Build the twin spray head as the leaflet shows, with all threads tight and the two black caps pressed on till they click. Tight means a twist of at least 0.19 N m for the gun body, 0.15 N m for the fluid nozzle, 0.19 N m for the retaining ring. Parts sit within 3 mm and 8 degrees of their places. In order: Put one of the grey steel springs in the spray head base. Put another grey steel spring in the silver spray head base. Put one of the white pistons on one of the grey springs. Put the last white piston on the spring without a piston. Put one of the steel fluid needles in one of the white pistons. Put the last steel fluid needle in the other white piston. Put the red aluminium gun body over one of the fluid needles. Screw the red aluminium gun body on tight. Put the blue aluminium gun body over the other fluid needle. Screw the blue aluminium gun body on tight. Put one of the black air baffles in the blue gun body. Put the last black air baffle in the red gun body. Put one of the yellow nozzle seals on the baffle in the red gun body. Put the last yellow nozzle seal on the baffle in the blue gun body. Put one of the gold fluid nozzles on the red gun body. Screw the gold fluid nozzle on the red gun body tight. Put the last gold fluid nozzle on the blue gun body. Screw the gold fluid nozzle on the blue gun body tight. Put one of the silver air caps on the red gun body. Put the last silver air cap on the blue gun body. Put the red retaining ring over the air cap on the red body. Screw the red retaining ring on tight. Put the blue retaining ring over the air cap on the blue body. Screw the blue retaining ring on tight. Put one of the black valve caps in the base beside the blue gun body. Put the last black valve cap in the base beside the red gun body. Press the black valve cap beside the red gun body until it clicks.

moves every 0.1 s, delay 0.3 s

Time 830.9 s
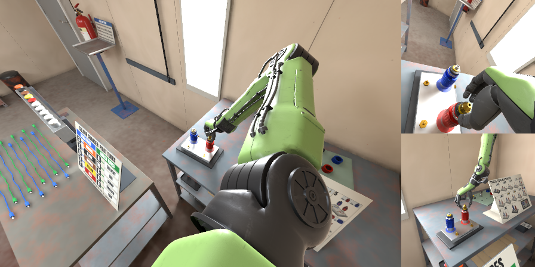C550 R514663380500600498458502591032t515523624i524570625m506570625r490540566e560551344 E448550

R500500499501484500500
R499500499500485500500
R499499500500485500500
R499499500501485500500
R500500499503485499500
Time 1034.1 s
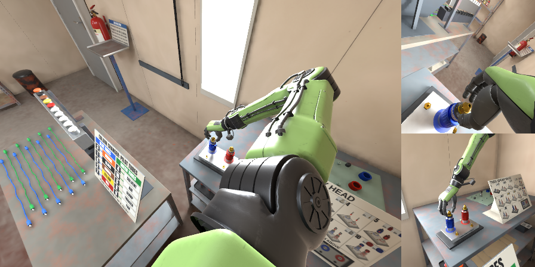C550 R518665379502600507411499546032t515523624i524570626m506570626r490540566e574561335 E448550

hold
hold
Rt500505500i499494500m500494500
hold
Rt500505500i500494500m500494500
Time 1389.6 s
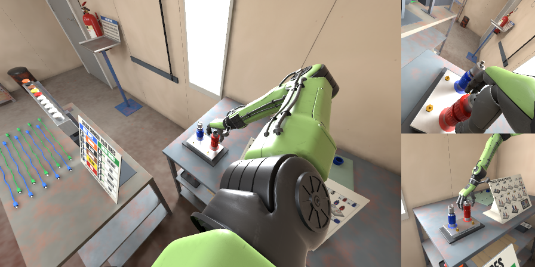C550 R521666382500600498427502569061t514509624i524585626m506585625r490541566e572559336 E448550

R500498498505485498500
R499498498506484498500
R500498498506484498500
R500499499504488498500
R500499500502494499500
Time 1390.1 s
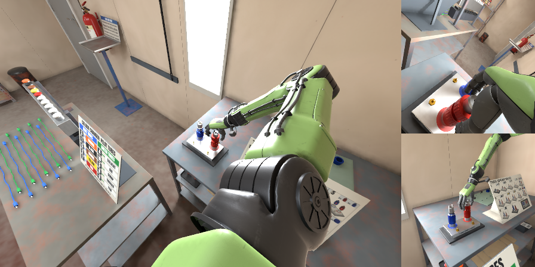C550 R521665381502600505411500545061t514509624i524585626m506585625r490541566e573560336 E448550

hold
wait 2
Rt501506500i500495500m500495500
hold
Ri500495500m500495500
Rt500504500i500495500m500495500
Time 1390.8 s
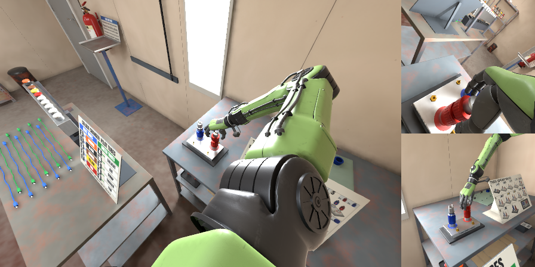C550 R521665381503599511405500532061t514509624i524585626m506585625r490541566e573560336 E448550

Rt500504500i500495500m500495500
Ri500494500m500495500
Rt500504500i500494500m500495500
Rt500499500i500494500m500495500
Rt500499500i499499500m500499500
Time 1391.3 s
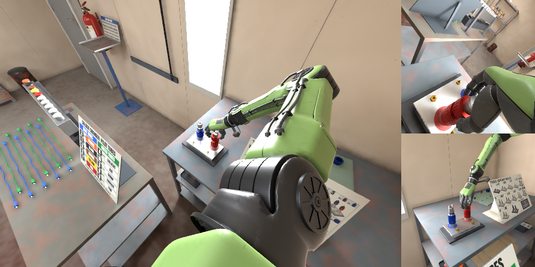C550 R521665381503599510405500532045t515516624i524576626m506577625r490541566e573560336 E448550

Rt500505499i499498499m500498499
Rt500510499i499496499m500496499r500500497
Rt501512498i499494498m500495498
Rr500500497
Rt501511499i499493499m500493499r500500497
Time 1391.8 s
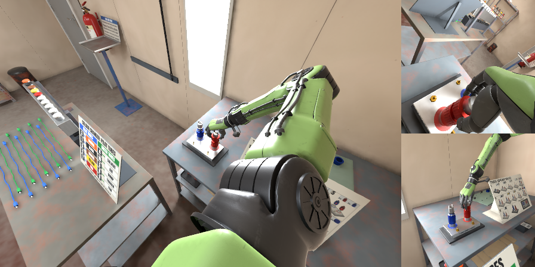C550 R521665381503599510405500532040t515517624i524572625m506573625r490541566e573560336 E448550

R500500500499504500500m500494499
R500501501497510501500r500500497
R500501501495514502500t501511498m500494498r500500497
R500501501494516503500
R500502501494516502500r500501497
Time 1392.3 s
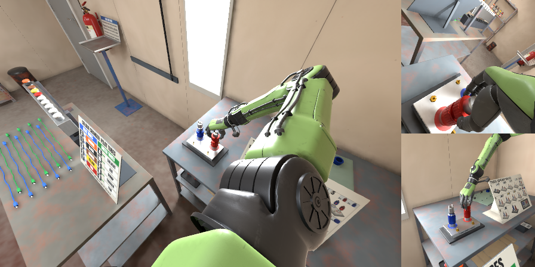C550 R521665381503600509407500536038t515519624i524571625m506573625r490541561e573560336 E448550

R501502501495516502500
R501503501496516502500
R501503500497516501500t502512498m500495499r500501499
R501504500499516499500
R501504499501516498500
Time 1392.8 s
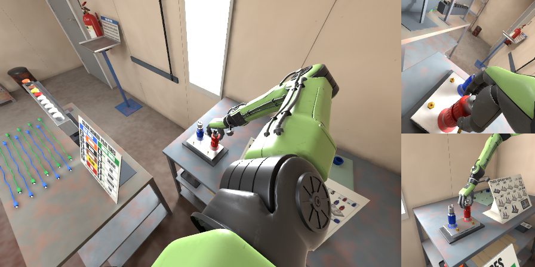C550 R521665382501600499420501560038t514518624i523571625m506572625r490542557e572559337 E448550

R500503499502516498500
R501501499502516499500
R501500499500517501500
R501500499499517502500
R501499499499516501500
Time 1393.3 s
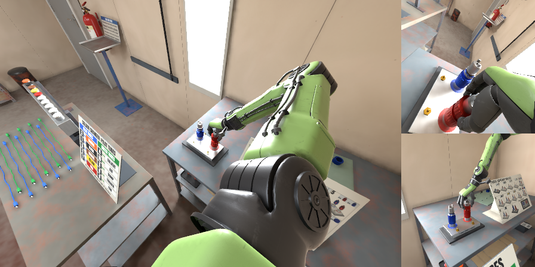C550 R521665382502600500440501580038t514518624i523570625m506572625r490542556e571558338 E448550

R501499499499516500500
R500500499500516500500
R500501499500516502500
R501500499500516505500
R502500499500516507500
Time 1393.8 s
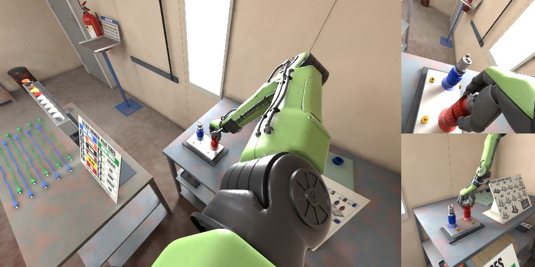C550 R521665382500600499466501594038t515519624i524571626m506573625r490542556e565555341 E448550

R501500499500512507500
R501500499
R500499499500502501500t501506499i500496499m500497499
R500499499t499500500i500499500m500500501
Rt500498500i500501500m500501500
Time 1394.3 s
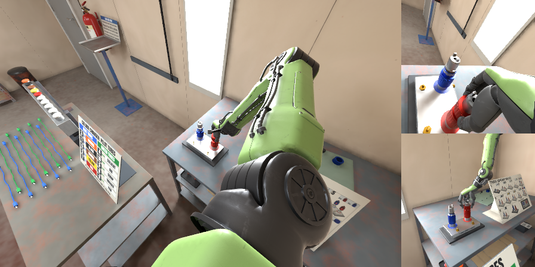C550 R521665382490599500490499600038t515519624i524571626m506573625r490542556e560552344 E448550

Rt500497500i499503500m500502500
Rt500496500i500504500m500504500
Rt500493500i500510499m500508499r500499502
Rt500493501i500510500m500509500r500499505
Rr500498507
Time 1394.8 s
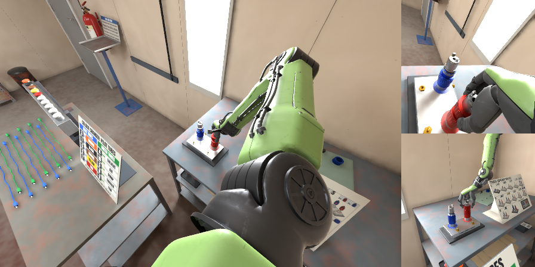C550 R521665382490599500491499600043t514516624i524574626m506575626r490542556e560553344 E448550

Rt501498500i500503500
Rr500499505
R499500500500496498500
R499501500500490494500
R498500500501486492500
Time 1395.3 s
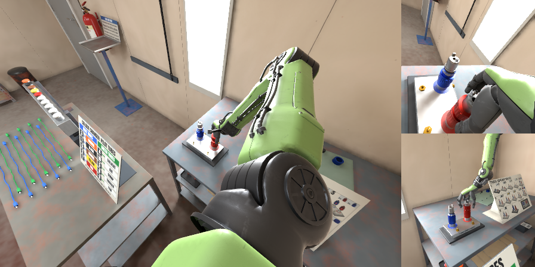C550 R521665382490599500491499600061t515509624i524585626m506585626r490540563e560553344 E448550

R499500499500484494500
R499499499499484497500
R500499500500484499500
R500500500500484500500
R500501500501484499500
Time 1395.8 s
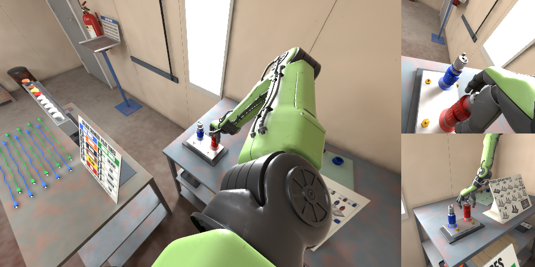C550 R521665382499600499471501596061t515509624i524585625m506585626r490540565e561553343 E448550

R499501500501484499500
R499501500501484499500
R499501500499484500500
R500500500498485502500
R500499500498485502500
